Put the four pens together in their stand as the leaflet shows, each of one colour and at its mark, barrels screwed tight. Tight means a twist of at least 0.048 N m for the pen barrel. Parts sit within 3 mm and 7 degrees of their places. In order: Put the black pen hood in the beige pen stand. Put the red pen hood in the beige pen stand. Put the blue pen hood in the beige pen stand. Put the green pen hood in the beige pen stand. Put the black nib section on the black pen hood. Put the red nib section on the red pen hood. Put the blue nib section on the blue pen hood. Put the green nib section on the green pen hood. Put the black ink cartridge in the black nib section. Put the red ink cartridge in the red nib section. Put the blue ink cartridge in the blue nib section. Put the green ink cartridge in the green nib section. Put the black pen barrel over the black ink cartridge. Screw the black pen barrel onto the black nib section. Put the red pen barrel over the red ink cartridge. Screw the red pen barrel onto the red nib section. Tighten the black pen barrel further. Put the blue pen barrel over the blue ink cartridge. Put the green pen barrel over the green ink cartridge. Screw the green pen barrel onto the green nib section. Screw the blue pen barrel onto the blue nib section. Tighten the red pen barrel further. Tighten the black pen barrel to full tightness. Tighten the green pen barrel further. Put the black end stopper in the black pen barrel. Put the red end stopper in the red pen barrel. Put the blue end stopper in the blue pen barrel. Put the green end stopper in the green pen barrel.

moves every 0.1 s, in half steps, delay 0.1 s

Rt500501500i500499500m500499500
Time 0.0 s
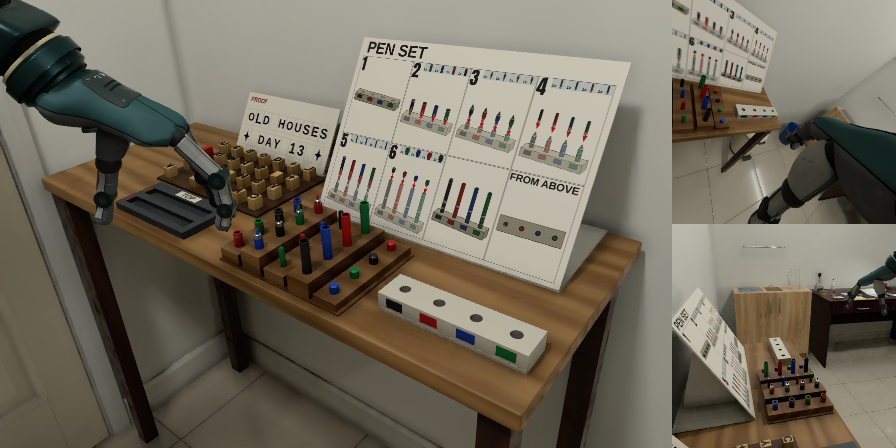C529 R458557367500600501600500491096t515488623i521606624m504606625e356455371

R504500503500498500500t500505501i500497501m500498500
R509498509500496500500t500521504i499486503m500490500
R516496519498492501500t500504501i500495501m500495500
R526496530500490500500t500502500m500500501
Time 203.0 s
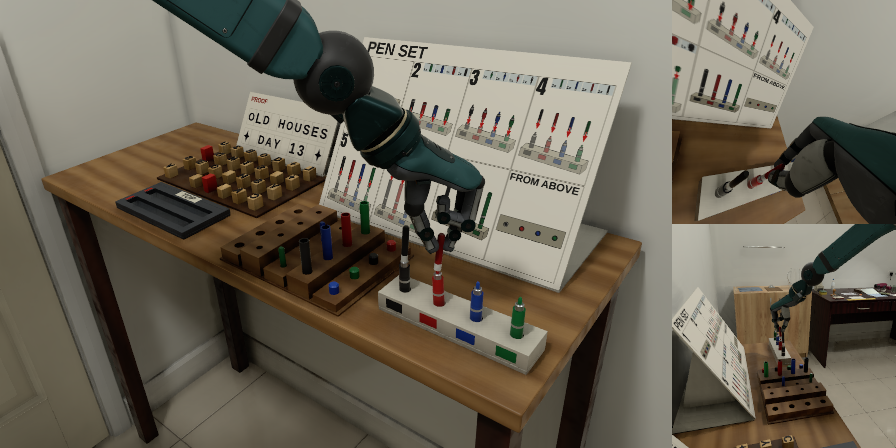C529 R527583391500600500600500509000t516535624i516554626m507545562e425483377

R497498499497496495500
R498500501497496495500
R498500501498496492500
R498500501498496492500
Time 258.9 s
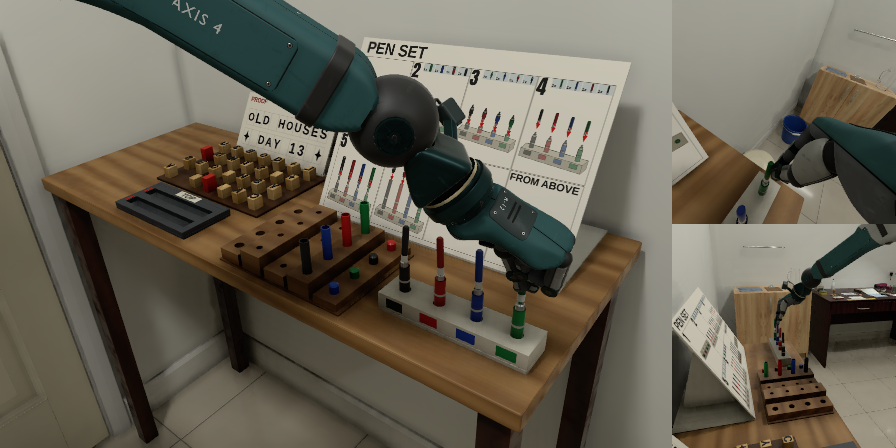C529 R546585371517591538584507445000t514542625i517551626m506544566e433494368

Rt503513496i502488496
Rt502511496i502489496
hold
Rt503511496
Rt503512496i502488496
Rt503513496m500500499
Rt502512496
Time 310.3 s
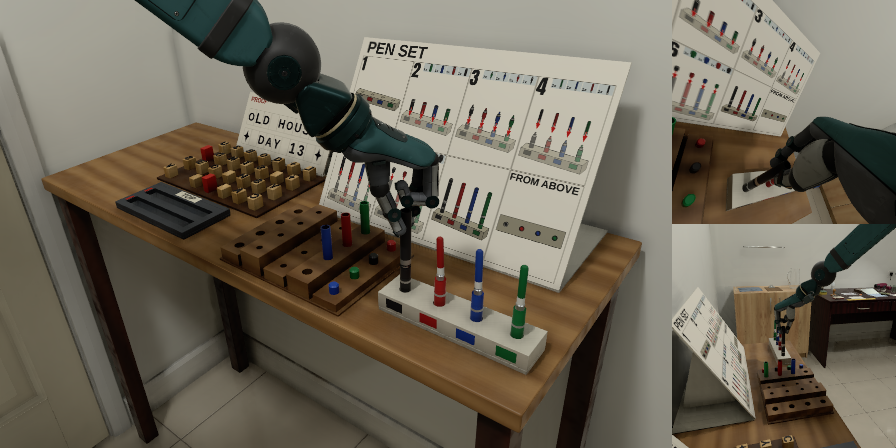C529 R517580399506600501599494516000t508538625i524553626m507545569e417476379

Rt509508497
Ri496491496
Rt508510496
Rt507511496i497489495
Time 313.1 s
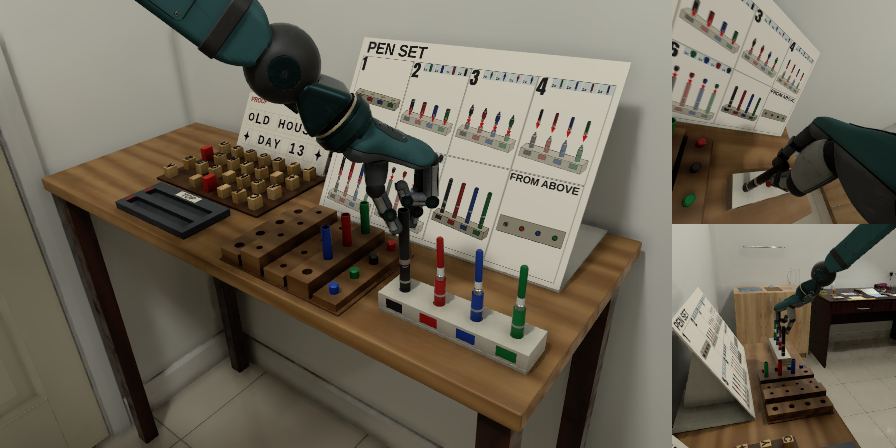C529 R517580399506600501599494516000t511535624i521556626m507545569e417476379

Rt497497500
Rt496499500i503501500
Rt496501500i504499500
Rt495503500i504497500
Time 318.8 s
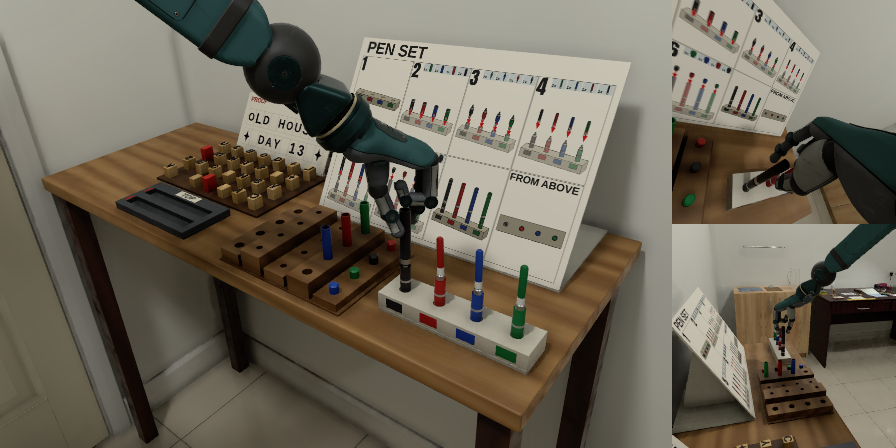C529 R517580399506600501599494516000t503536624i528557625m507544569e417476380

Rt510511498i494489497
Rt510506499i496493498
Ri496493497
Rm500500501
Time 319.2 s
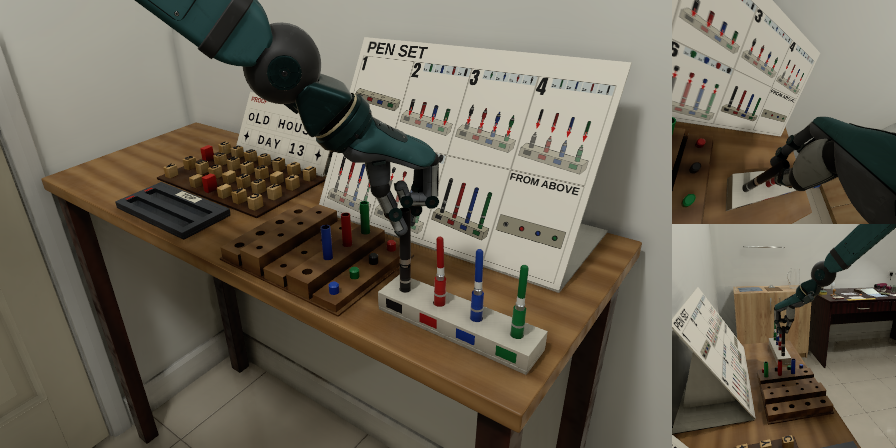C529 R517580399506600501599494516000t507539624i524554626m507544570e417476379

Rt509508497i496492496
Rt510509497
Rt510510496i497491496
Ri497490496
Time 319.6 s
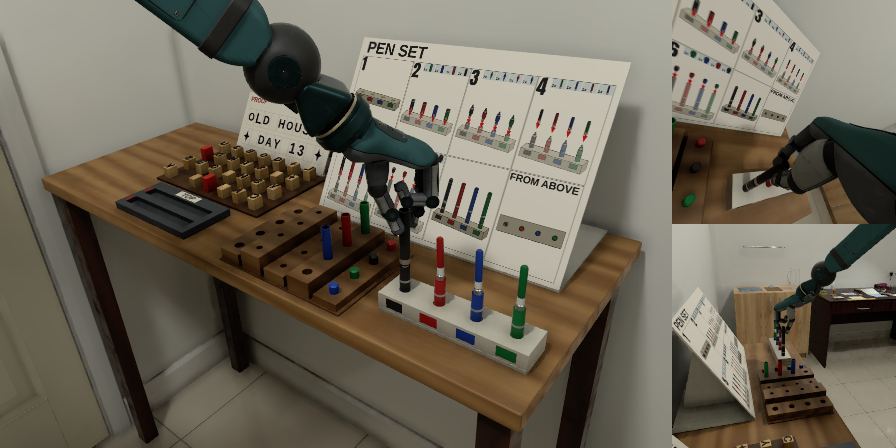C529 R517580399506600501599494516000t511536625i520557626m507544571e417476379

Rt508512496
hold
Rt502500499i499501500
Rt500496499i500504500
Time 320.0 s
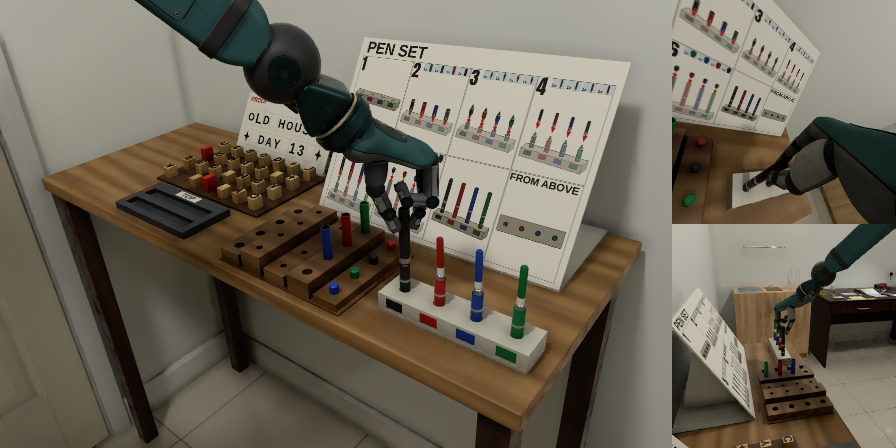C529 R517580399506600501599494516001t517535625i516558626m507544571e417476380

Ri500504500
Rt496497500i503503500
Rt491500500i507500500
Rt488504500i510496500
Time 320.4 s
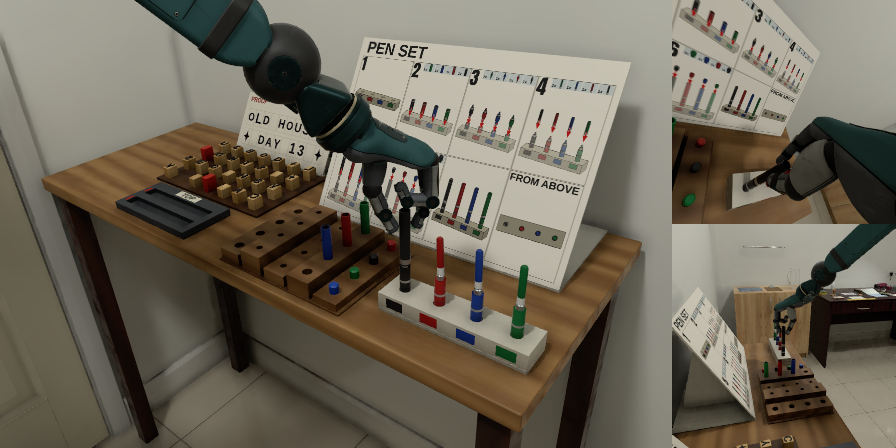C529 R517580399506600501599494516007t514531624i518562626m507544571e417476380

Rt490506500i509495500
Rt497507500i504494499
Rt505509499i498491498
Rt509511499i494489497
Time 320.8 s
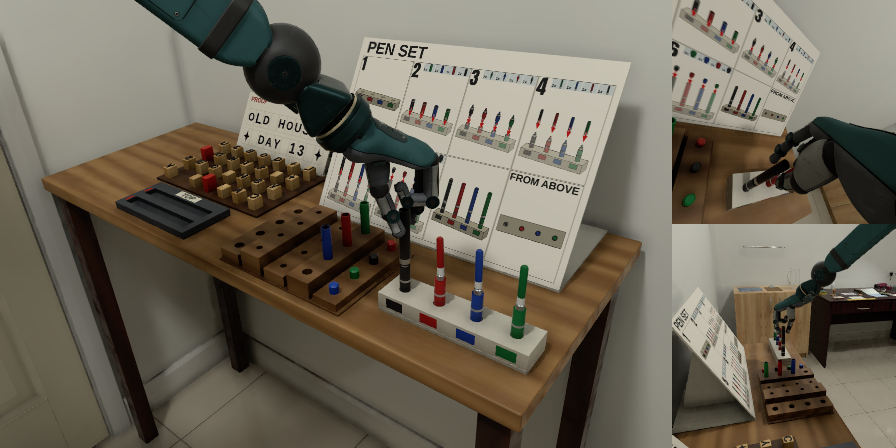C529 R517580399506600501599494516000t504537624i527556625m507544571e417476380

Rt510507499i495492498
hold
Rt509506498i497493497
R500502500t509507498
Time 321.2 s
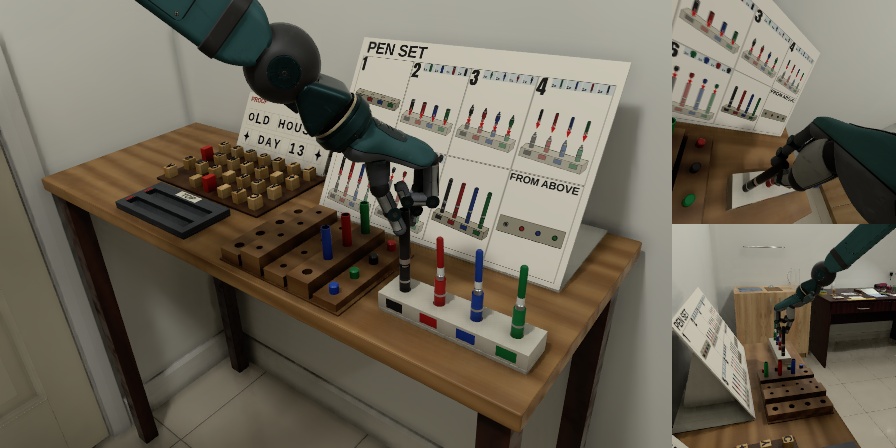C529 R517580399506600501599494516000t508538625i523555626m507544571e417476379

Rt509509497i497492496
Ri497491496
Rt508510496i496490496
Rt508511496
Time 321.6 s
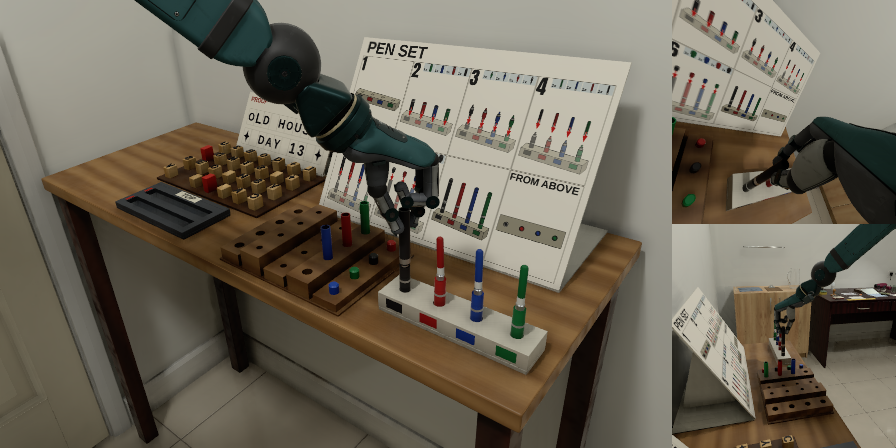C529 R517580399506600501599494516000t511536625i520557626m507544571e417476380

hold
Rt503500500i499501500
Rt500497500i499503500
Rt499495500i499505500
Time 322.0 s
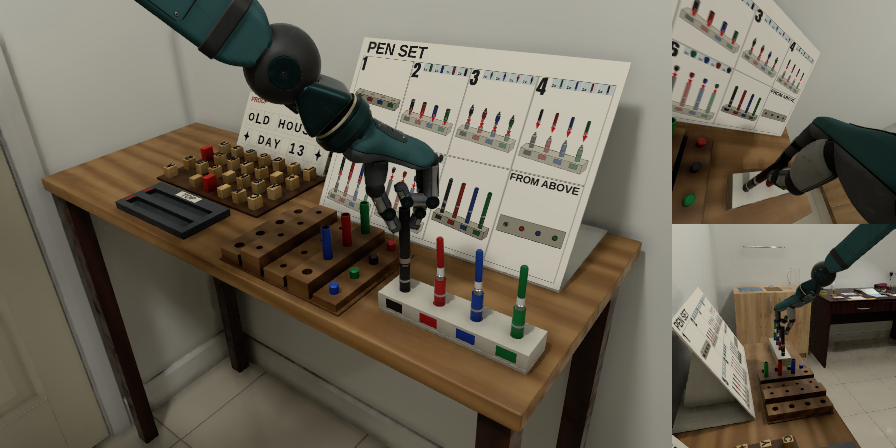C529 R517580399506600501599494516002t517535625i516559626m507544571e417476380

Rt497497499i501503499
Rt493499500i506501500
Rt490503500i510498500
Rt489506500i510495500
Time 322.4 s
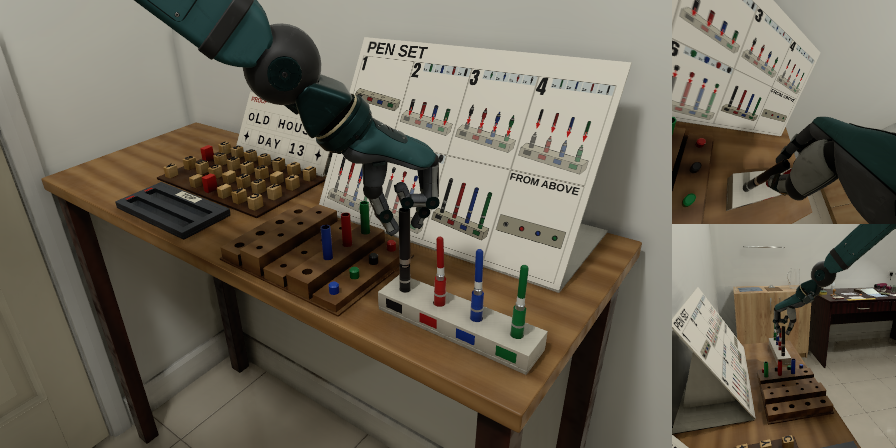C529 R517580399506600501599494516007t511531624i519562626m507544571e417476380

Rt494507499i506494499
Rt502508499i500492499
Rt508510499i495489498
Rt509510498i494489497
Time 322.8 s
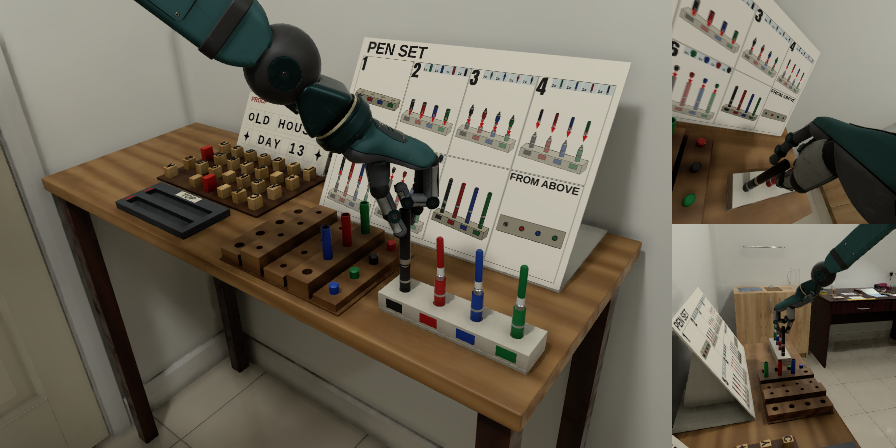C529 R517580399506600501599494516000t506540624i526554625m507544571e417476380

Rt509506499i496493497
Rt509506499i497493497
Rt509507498i497493497
Rt509508497
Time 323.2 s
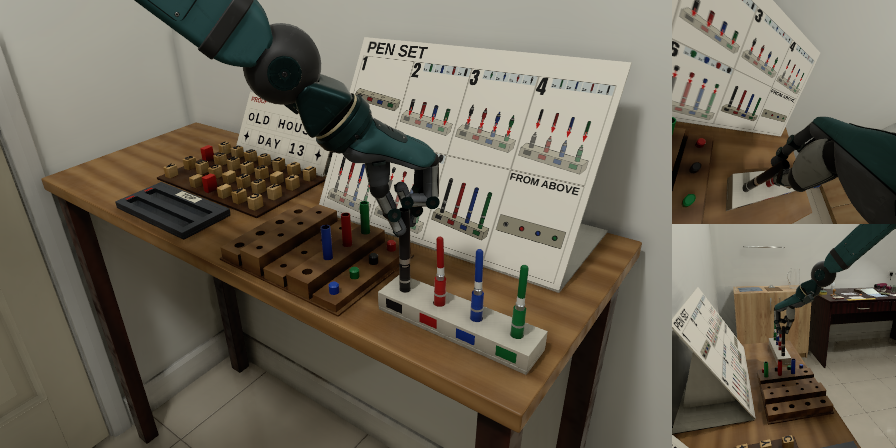C529 R517580399506600501599494516000t508538625i523555626m507544571e417476380

Rt509509497i496491496
Rt509510496
Ri497490496
Rt507512496
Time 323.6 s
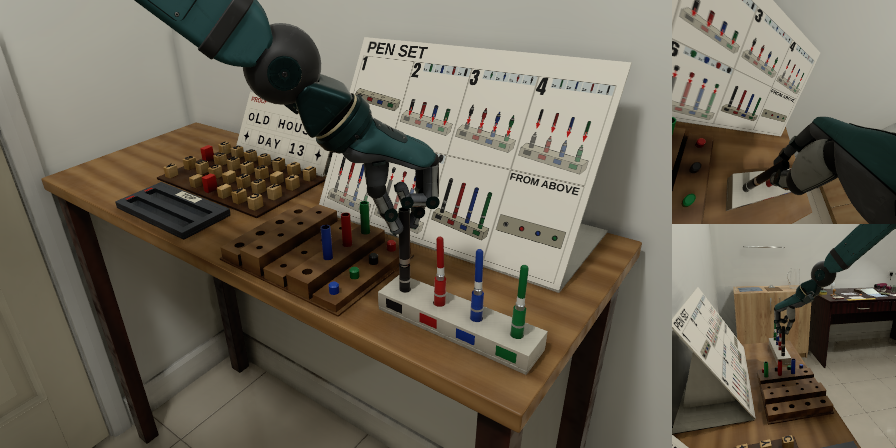C529 R517580399506600501599494516000t513536625i518557626m507544571e417476380

hold
Rt501499500i499502500
Rt500496500i499505500
Rt499495499i500504499
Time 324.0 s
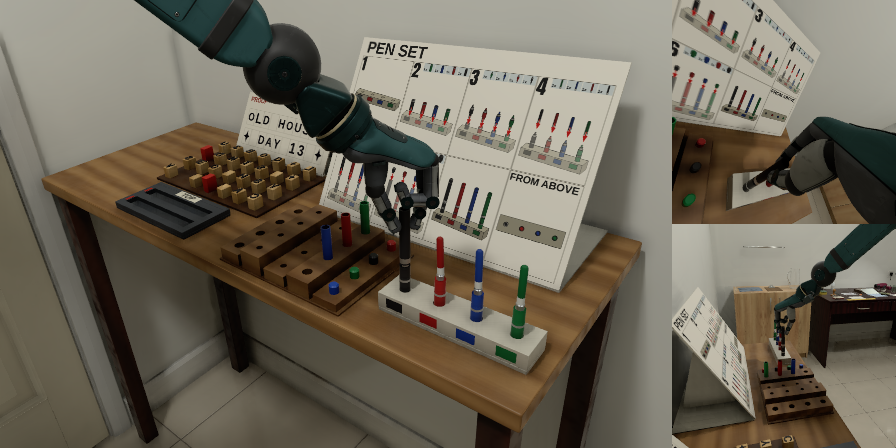C529 R517580399506600501599494516002t516534625i516559626m507544571e417476380

Rt495497499i504502499
Rt491501500i509499500
Rt489505500i511496500
Rt492507500i508494500
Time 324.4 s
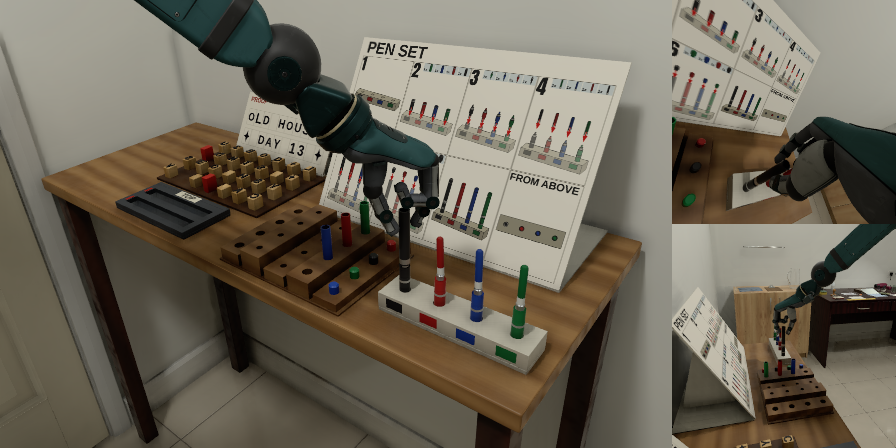C529 R517580399506600501599494516004t507533624i524560625m507544571e417476380

Rt498508500i502493500
Rt505509499i496491498
Rt509511498i494489497
Rt510506499i495492497
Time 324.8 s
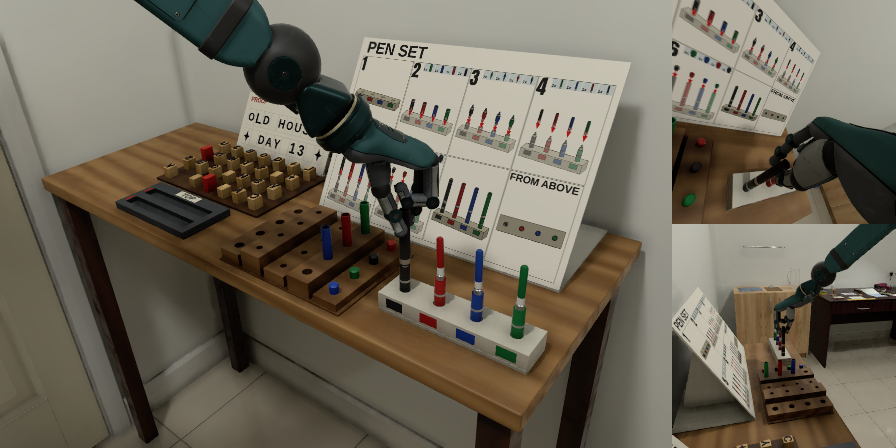C529 R517580399506600501599494516000t506540624i525554625m507544571e417476380

hold
Rt509506499i497493497
Rt509508498i497493497
Rt509509497i497492496
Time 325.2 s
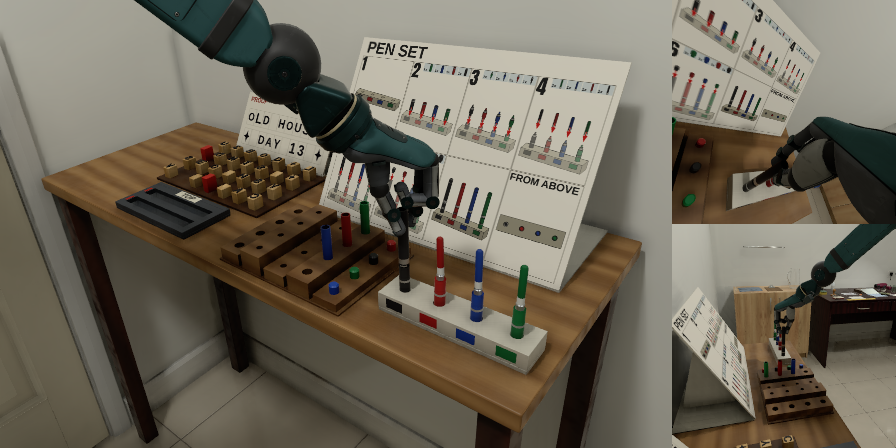C529 R517580399506600501599494516000t509538625i523555626m507544571e417476380

Rt509509496i497491496
Ri497490496
Rt507510496
hold
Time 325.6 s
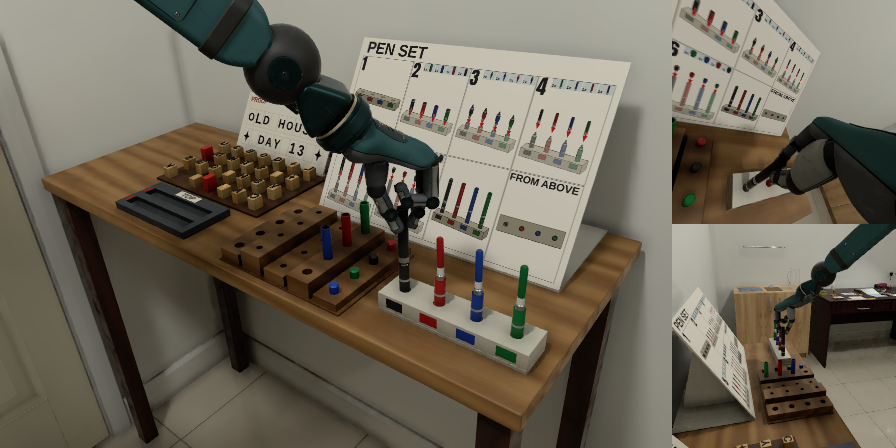C529 R517580399506600501599494516000t515537624i518556625m507544571e417476380

Rt500498500i498502500
Rt498491501i498509501
Rt498490501i498510501
Rt497494501i502506501
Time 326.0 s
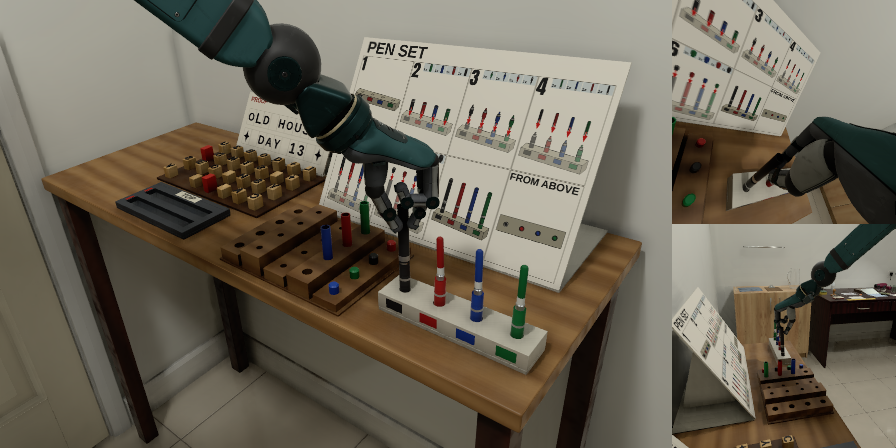C529 R517580399506600501599494516001t516535624i516558625m507544571e417476380

Rt493499500i507501500
Rt489503500i510497500
Rt489506500i509495500
Rt495507500i505494500
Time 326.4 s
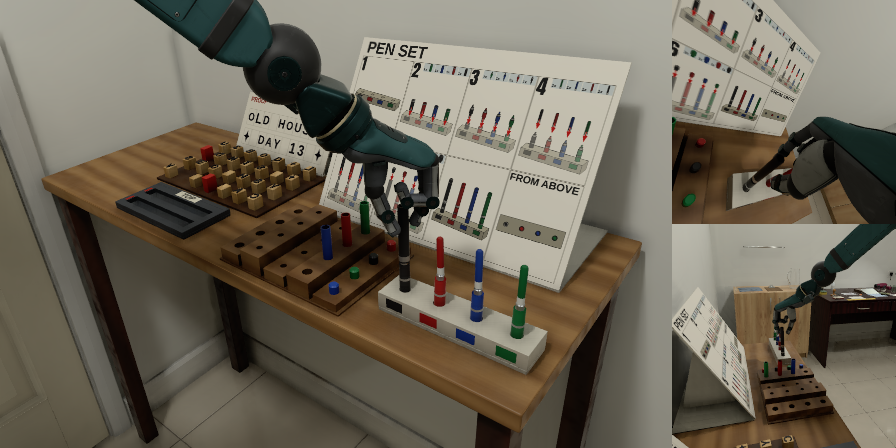C529 R517580399506600501599494516004t507533624i524560625m507544571e417476380

Rt503509499i499492499
Rt509511498i495489497
Rt509510498i494489497
Rt508503499i497495498
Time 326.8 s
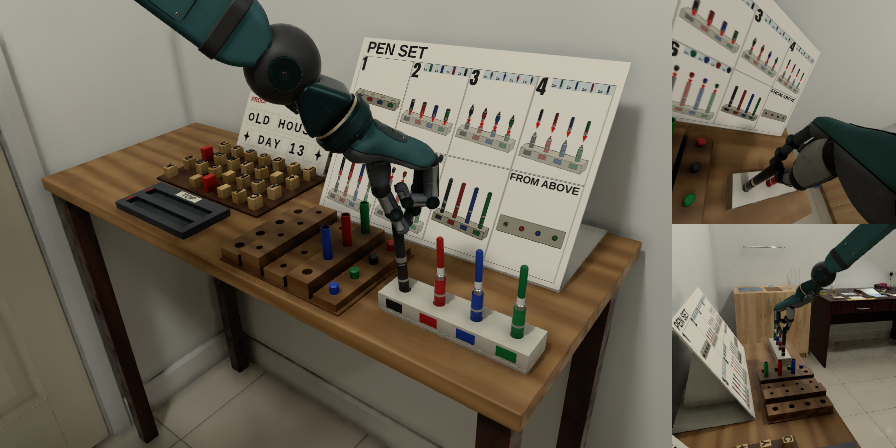C529 R517580399506600501599494516000t509544623i524550624m507544571e417476380

Ri498498499
Rt505501499
Rt505502499i498498499
Ri498497498
Rt506503498i497497498
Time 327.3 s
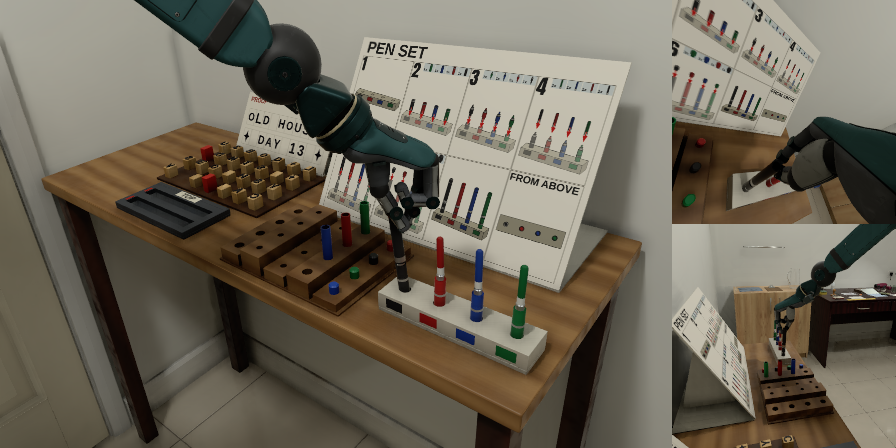C529 R517580399506600501599494516000t512544623i521549624m507544571e417476380

Rt507503498
hold
Ri499497499
Rt505491502i498510502
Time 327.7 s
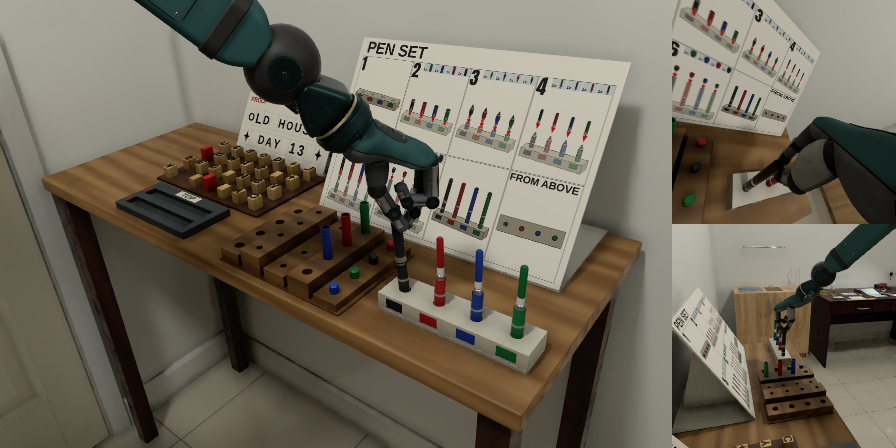C529 R517580399506600501599494516000t511542622i518550623m507544571e417476380

Rt505488502i498513502
Rt503490502i499512502
Rt496495501i504505501
Rt491501500i509499500
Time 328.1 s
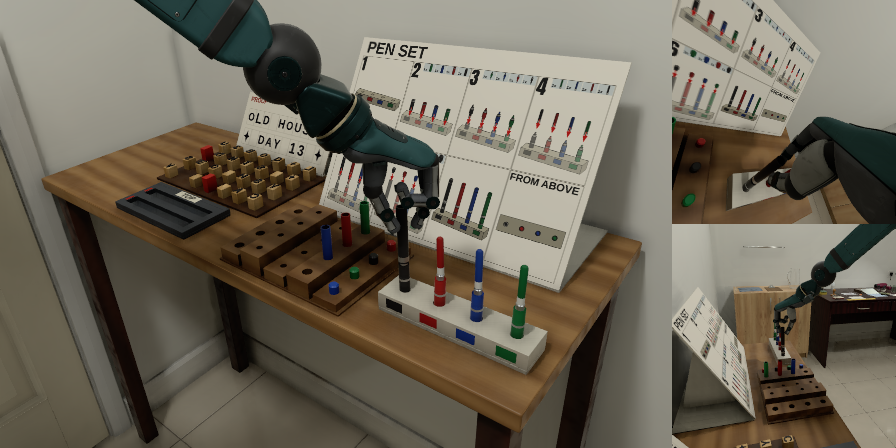C529 R517580399506600501599494516006t515532624i516562625m507544571e417476380

Rt489505500i510495500
Rt493506500i507494500
Rt500508500i501492499
Rt506510499i496490498
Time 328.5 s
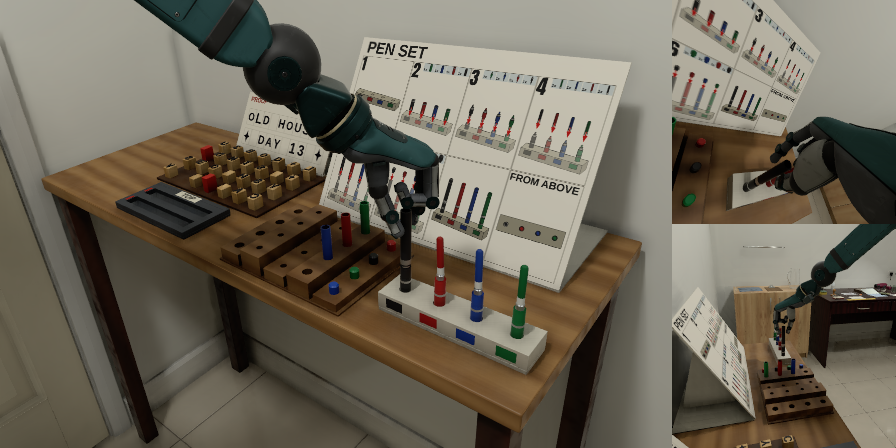C529 R517580399506600501599494516000t504538624i527556625m507544571e417476380

Rt509511498i494489496
Rt510506499i496493498
hold
Rt510506498i497493497
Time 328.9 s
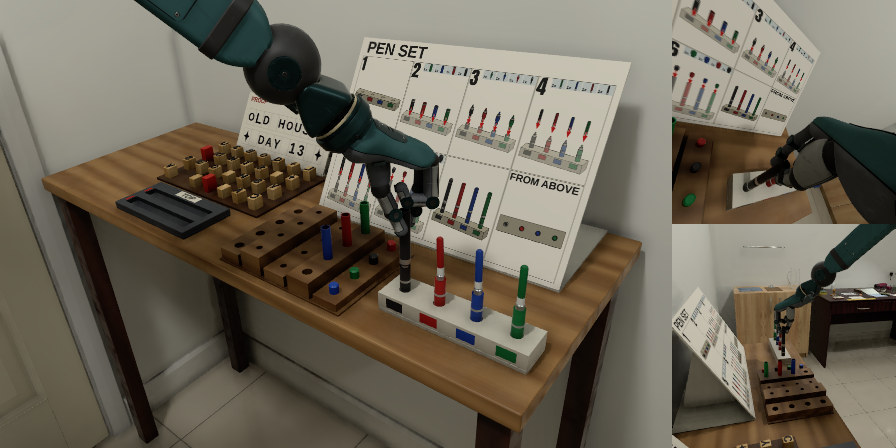C529 R517580399506600501599494516000t507540624i524554626m507544571e417476380

Ri496492496
Rt509508497i496491496
Rt509510497i496491496
Rt509511496
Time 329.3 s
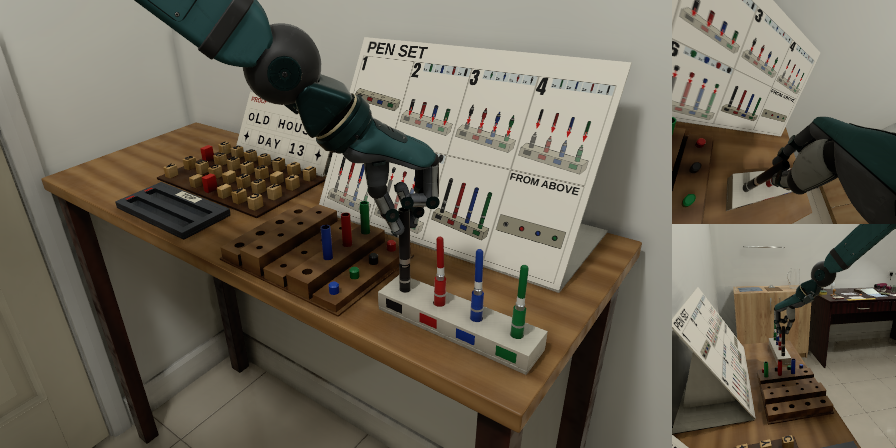C529 R517580399506600501599494516000t510536625i520556626m507544571e417476380

hold
Rt506512495i500489496
Rt501499500i499501500
Rt500495500i499504500
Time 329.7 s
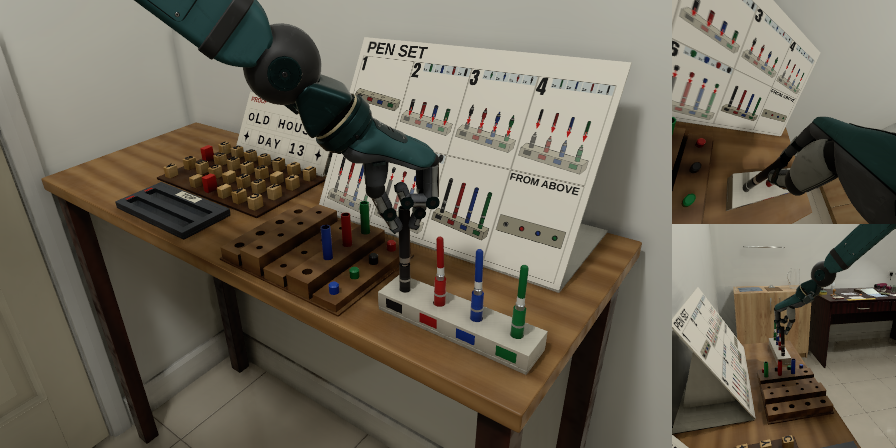C529 R517580399506600501599494516000t517536624i516557626m507544571e417476380

Rt499495500i500505500
Rt496497500i503503500
Rt491500500i507500500
Rt488504500i510496500
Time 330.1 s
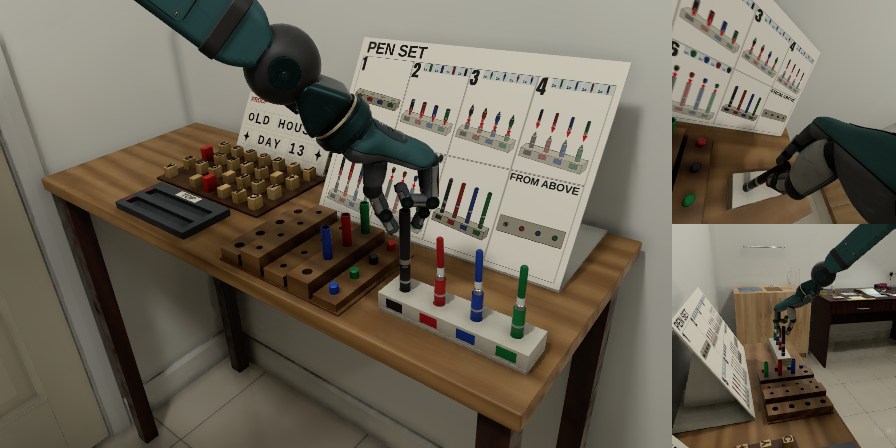C529 R517580399506600501599494516007t514531624i518562626m507544571e417476380

Rt490506500i509495500
Rt497507499i504494499
Rt505509499i498491498
Rt509511498i494488497
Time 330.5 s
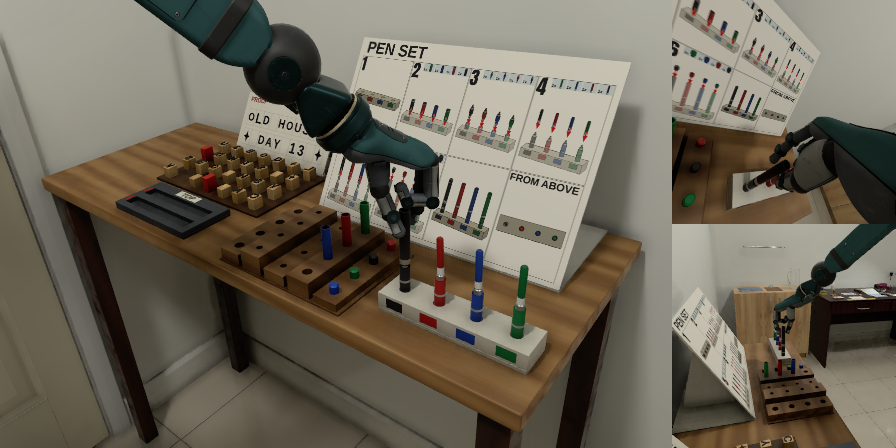C529 R517580399506600501599494516000t504538624i527556625m507544571e417476380

Rt510507500i495492498
Rt509506499
Ri497493497
R500502500t509508497i497493496
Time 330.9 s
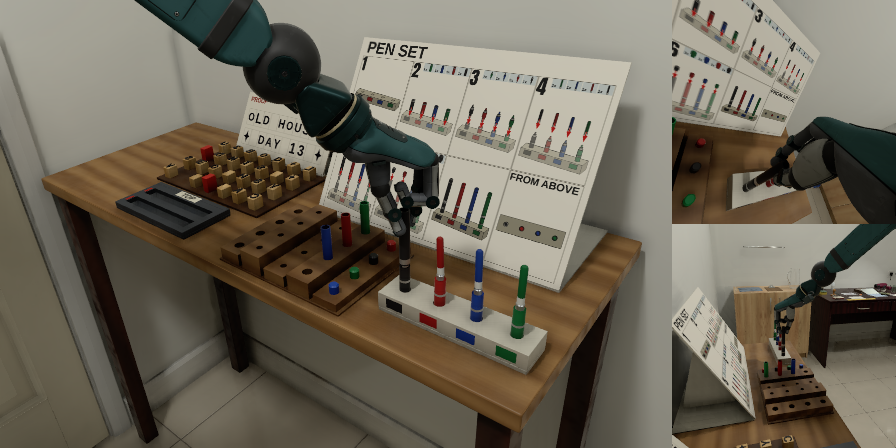C529 R517580399506600501599494516000t508538625i523554626m507544571e417476380

Ri496492496
Rt509509496
Rt509510496i497490496
Ri498490496
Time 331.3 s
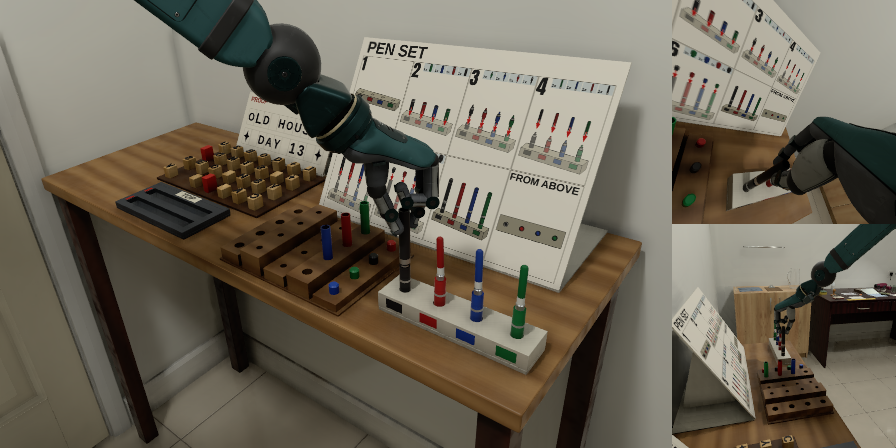C529 R517580399506600501599494516000t512536624i519557626m507544571e417476380

Rt507512496
Rt502500500i498501500
Rt501497500i499503500
Rt501496500i499504500
